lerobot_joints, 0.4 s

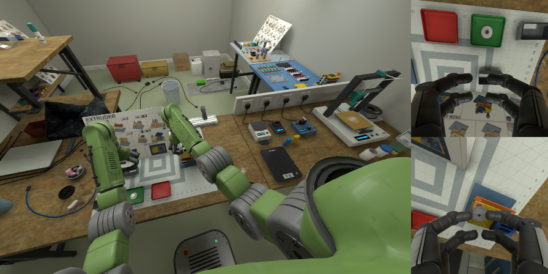R joints -19 25 50 22 132 132 -139, 569 -27 109, -13 -5 -99, 34 -94 0, 20, tips 19 -18 130, 18 17 130, -18 11 128, -18 -11 129. L joints 6 1 57 56 116 152 19, 538 249 137, 0 0 -100, 2 100 0, 22, tips 18 19 131, 18 -19 130, -18 -19 130, -18 18 130. Torso joints 835. Base. Camera 107 -21 777, 60 -19 -78, -29 -96 0
{"right_j1.pos": -19.3, "right_j2.pos": 25.1, "right_j3.pos": 49.6, "right_j4.pos": 22.0, "right_j5.pos": 131.6, "right_j6.pos": 132.0, "right_j7.pos": -139.0, "right_grip.pos": 16, "right_thumb_x.pos": 18.5, "right_thumb_y.pos": -18.4, "right_thumb_z.pos": 130.1, "right_index_x.pos": 18.4, "right_index_y.pos": 17.3, "right_index_z.pos": 130.1, "right_middle_x.pos": -18.4, "right_middle_y.pos": 10.6, "right_middle_z.pos": 128.5, "right_ring_x.pos": -18.4, "right_ring_y.pos": -10.7, "right_ring_z.pos": 128.9, "left_j1.pos": 6.4, "left_j2.pos": 1.0, "left_j3.pos": 57.4, "left_j4.pos": 56.2, "left_j5.pos": 116.3, "left_j6.pos": 152.2, "left_j7.pos": 19.0, "left_grip.pos": 18, "left_thumb_x.pos": 18.4, "left_thumb_y.pos": 19.2, "left_thumb_z.pos": 130.5, "left_index_x.pos": 18.4, "left_index_y.pos": -19.0, "left_index_z.pos": 130.2, "left_middle_x.pos": -18.4, "left_middle_y.pos": -19.0, "left_middle_z.pos": 130.2, "left_ring_x.pos": -18.4, "left_ring_y.pos": 18.4, "left_ring_z.pos": 130.1, "t1.pos": 835.4, "forward.pos": 0.0, "left.pos": 0.0, "turn_left.pos": 0.0}

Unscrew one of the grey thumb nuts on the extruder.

{"right_j1.pos": -17.7, "right_j2.pos": 24.5, "right_j3.pos": 40.8, "right_j4.pos": 37.0, "right_j5.pos": 135.6, "right_j6.pos": 136.3, "right_j7.pos": -85.4, "right_grip.pos": 24, "right_thumb_x.pos": 18.5, "right_thumb_y.pos": -22.3, "right_thumb_z.pos": 130.2, "right_index_x.pos": 18.4, "right_index_y.pos": 24.0, "right_index_z.pos": 130.2, "right_middle_x.pos": -18.4, "right_middle_y.pos": 20.7, "right_middle_z.pos": 129.4, "right_ring_x.pos": -18.4, "right_ring_y.pos": -20.9, "right_ring_z.pos": 129.8, "left_j1.pos": 6.4, "left_j2.pos": 0.8, "left_j3.pos": 57.5, "left_j4.pos": 56.3, "left_j5.pos": 116.2, "left_j6.pos": 152.3, "left_j7.pos": 18.9, "left_grip.pos": 18, "left_thumb_x.pos": 18.4, "left_thumb_y.pos": 18.9, "left_thumb_z.pos": 129.9, "left_index_x.pos": 18.4, "left_index_y.pos": -18.6, "left_index_z.pos": 130.2, "left_middle_x.pos": -18.4, "left_middle_y.pos": -18.6, "left_middle_z.pos": 130.2, "left_ring_x.pos": -18.4, "left_ring_y.pos": 18.6, "left_ring_z.pos": 130.2, "t1.pos": 835.3, "forward.pos": 0.0, "left.pos": 0.0, "turn_left.pos": 0.0}
